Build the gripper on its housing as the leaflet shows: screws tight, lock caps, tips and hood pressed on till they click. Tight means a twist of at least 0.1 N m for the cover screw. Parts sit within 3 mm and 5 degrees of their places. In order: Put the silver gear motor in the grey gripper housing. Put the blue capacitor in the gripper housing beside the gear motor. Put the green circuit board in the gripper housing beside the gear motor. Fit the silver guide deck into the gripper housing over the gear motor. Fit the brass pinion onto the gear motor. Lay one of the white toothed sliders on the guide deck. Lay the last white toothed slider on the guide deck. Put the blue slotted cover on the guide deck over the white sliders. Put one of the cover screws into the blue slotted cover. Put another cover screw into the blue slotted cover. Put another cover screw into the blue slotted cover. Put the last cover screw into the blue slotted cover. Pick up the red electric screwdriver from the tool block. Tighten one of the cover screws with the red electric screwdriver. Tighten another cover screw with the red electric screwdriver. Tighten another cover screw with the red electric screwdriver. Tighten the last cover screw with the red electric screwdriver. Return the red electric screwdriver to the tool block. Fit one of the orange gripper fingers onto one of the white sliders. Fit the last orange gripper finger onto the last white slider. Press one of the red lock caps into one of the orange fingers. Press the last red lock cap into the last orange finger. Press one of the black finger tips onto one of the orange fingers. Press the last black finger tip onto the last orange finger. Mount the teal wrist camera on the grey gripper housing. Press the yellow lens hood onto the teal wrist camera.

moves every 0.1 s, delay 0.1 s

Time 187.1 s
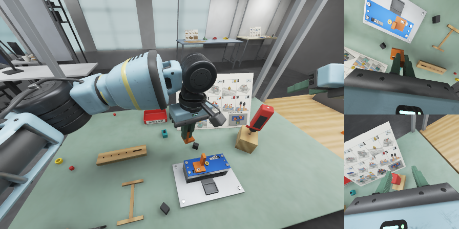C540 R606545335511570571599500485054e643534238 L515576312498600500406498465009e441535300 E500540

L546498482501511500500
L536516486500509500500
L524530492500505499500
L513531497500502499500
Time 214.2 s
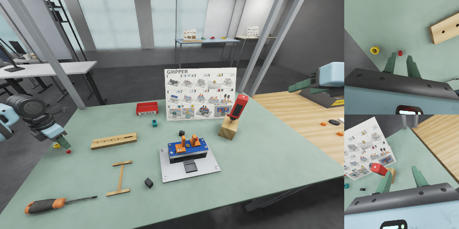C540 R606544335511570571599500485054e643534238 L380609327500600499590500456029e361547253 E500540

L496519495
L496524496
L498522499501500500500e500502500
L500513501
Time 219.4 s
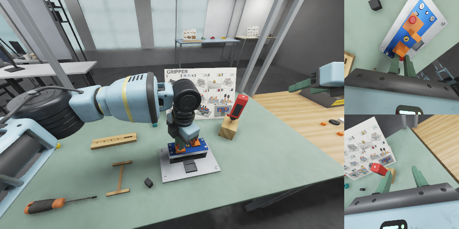C540 R606544335511570571599500485054e643533238 L507593314497600498558500419014e433539301 E500540

hold
hold
L499502500501500500500
L499503500
L500504500
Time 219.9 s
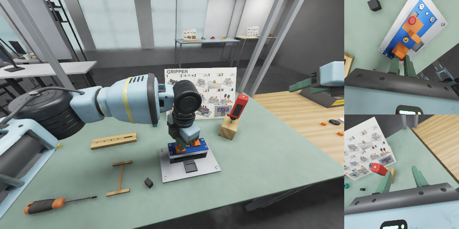C540 R606544335511570571599500485054e643534238 L507593315498600499558500419014e433540301 E500540

L500505500500500499500
L500506500
L499505500
hold
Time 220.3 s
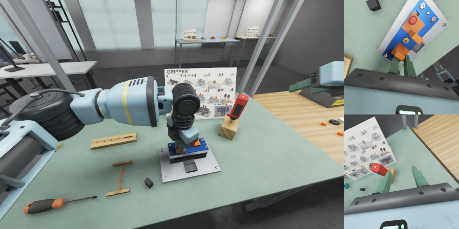C540 R606544335511570571599500485054e643534238 L507595314499600499558500419014e432541301 E500540

L500503500
hold
hold
L500502500
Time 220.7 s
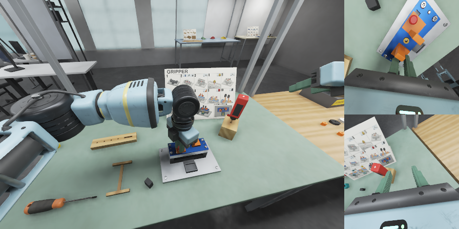C540 R606544335511570571599500485054e643534238 L507596314499600499558500419014e432542301 E500540

L500505500
L500507499
L500508500
L500509500
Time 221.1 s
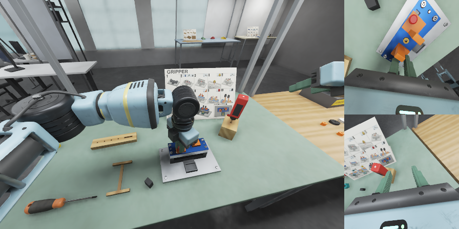C540 R606543335511570571599500485054e643534238 L507597314499600499558500419014e432542301 E500540

L500508500
L500506500
L500503500499500500514
L500502500
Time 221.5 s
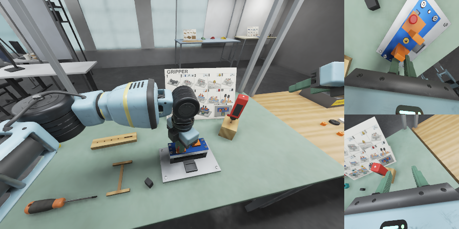C540 R606544335511570571599500485054e643534238 L507597314499600499558500419014e432542301 E500540

hold
L499498499500500500486
L499497499
hold
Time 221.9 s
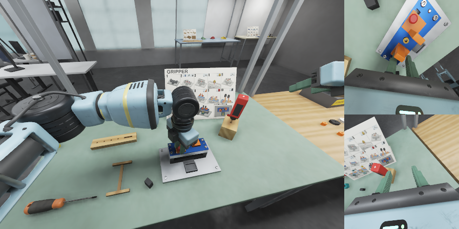C540 R606543335511570571599500485054e643534238 L507597314499600499558500419016e432542301 E500540

hold
hold
hold
L500499500500500500505
hold
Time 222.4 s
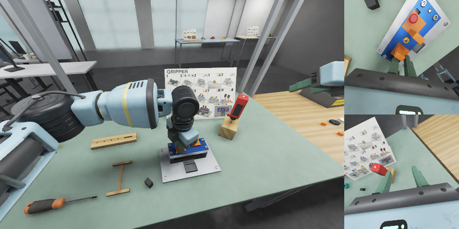C540 R606544335511570571599500485054e643534238 L507597314499600498558500419015e432542301 E500540

hold
hold
L500495500
L501484500
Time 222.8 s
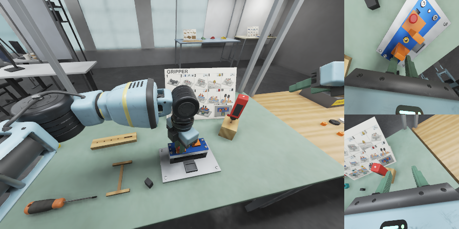C540 R606544335511570571599500485054e643534238 L507596314499600498558500419020e432542301 E500540

L501471501501499500500
L500461502500497500500
L500464507500489500500e504478498
L502478514500477501500e507483498
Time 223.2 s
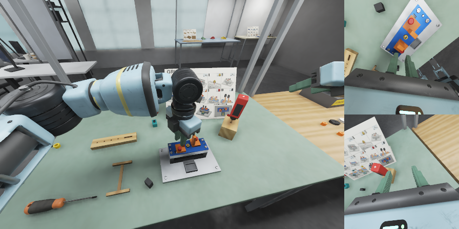C540 R606544335511570571599500485054e643534238 L507583315499600499562500421020e432536300 E500540

L504493519500468500512
L504502521500465500500
L503506522500465500500
L503508521501466500500
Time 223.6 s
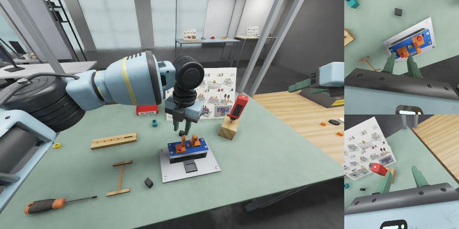C540 R606544335511570571599500485054e643534238 L508580323499600498591500458032e436533300 E500540

L504510521501466500500e510501500
L504510521501466500500
L503509521501465500500
L503510521500465500500
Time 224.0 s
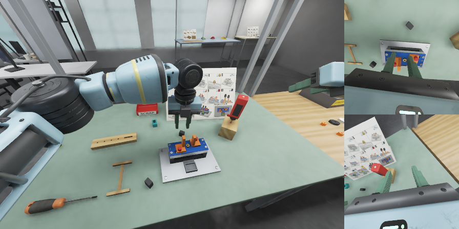C540 R606544335511570571599500485054e643534238 L510584332499600499600501510032e440534300 E500540

L503511521501466500500
L503511520501466500500
L503513520501466500500e516503499
L504516521501466501500
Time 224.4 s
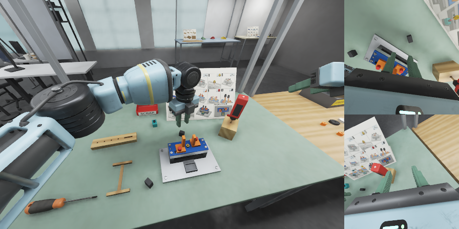C540 R606544335511570571599500485054e643534238 L511589342500600499581501559032e446537300 E500540

L504523519501469500500
L503535516500473500500
L501538512500481500500
L500533505501491500500
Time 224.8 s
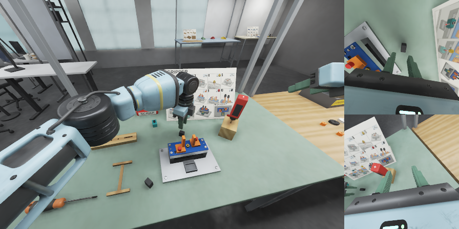C540 R606544335511570571599500485054e643534238 L513602349500600498547502588032e455543299 E500540

L500521501
L500509500
hold
hold
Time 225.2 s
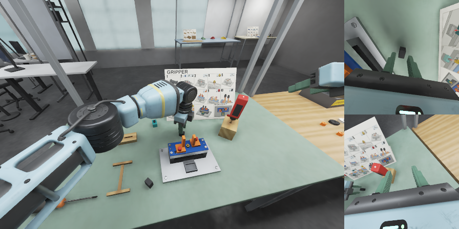C540 R606544335511570571599500485054e643534238 L513609350500600499543501590032e456548299 E500540

L500509500500499500500
L500518501
L500522500
L501519500
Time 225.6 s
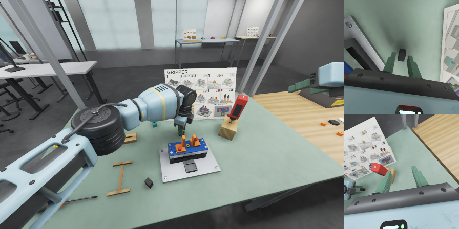C540 R606544335511570571599500485054e643534238 L513614350500600499543501590032e457551298 E500540

L500511500
hold
L500500500
hold
L500500500500499500468
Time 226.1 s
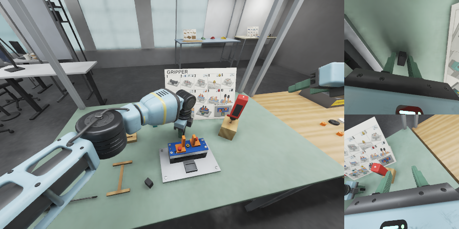C540 R606544335511570571599500485054e643534238 L513618350500600499543501590032e458554298 E500540

hold
L500500500500500500500
hold
L500494500
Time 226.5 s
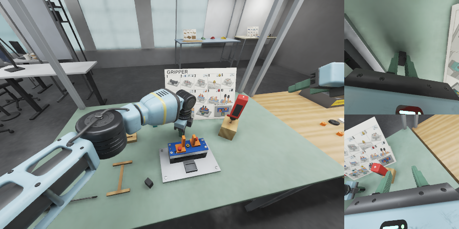C540 R606544335511570571599500485054e643534238 L513618350500600499542501591017e458554298 E500540

L500483500e497487502
L499476500
L499475500
L500481500
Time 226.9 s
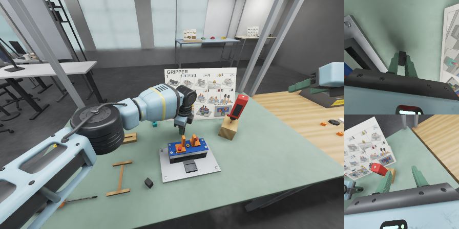C540 R606544335511570571599500485054e643534238 L513612350500600500542500591017e456549298 E500540

L500491501
hold
hold
L500488499
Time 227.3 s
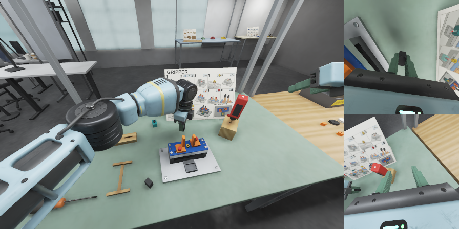C540 R606544335511570571599500485054e643534238 L513607350500600499542501591017e456547299 E500540

L500475497500503500500
L500466489500510500500
L500465479499519499500
L499467472499526499500e475479502
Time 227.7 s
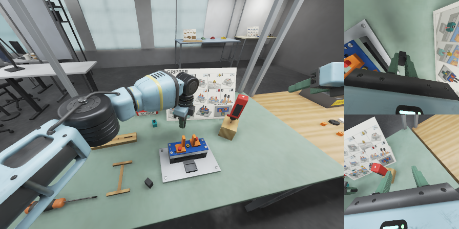C540 R606544335511570571599500485054e643534238 L513598348500600500548500588017e453542299 E500540

L498473467499530499500e476482502
L497476465498532499500e478487501
L496477465498532499500e480488500
L497477465498532499500
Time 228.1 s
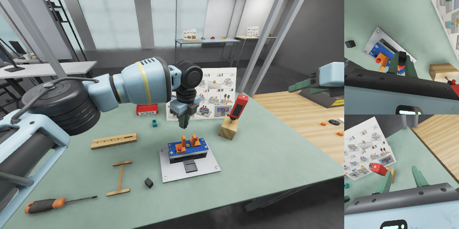C540 R606544335511570571599500485054e643534238 L512585335501600499581500559017e443535300 E500540

L499481466498531499500
L500495475498522499500
L500508486499511500500
L500510495499504500500
